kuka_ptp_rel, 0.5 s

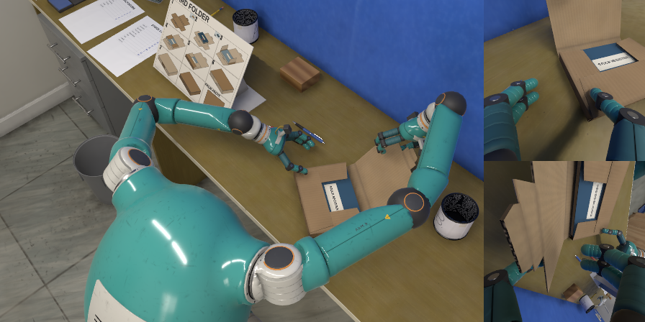R joints 112 55 -59 46 112 -104 -118, 630 -216 140, -22 45 -87, -71 54 46, 44, tips 0 -31 129, 12 30 131, -12 30 131. L joints 78 60 -53 118 -120 39 -79, 534 -5 45, 38 -74 -56, -90 -44 -4, 79, tips 0 49 146, 12 -48 147, -12 -48 147. Torso joints 331. Base. Camera -272 -508 1302, 43 42 -80, 62 -78 -7

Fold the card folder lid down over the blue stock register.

R: PTP_REL {A1 -0.58, A2 1.77, A3 -0.19, A4 8.95, A5 2.56, A6 0.44, A7 8.19}
R: GRIP(43.5)
L: PTP_REL {A1 -0.42, A2 -0.22, A3 -0.28, A4 -0.33, A5 -0.22, A6 -0.37, A7 -0.20}
L: GRIP(77.8)
L: SET_thumb({thumb_x 0.0, thumb_y 1.0, thumb_z 0.0})
SET_torso({t1 3.4})
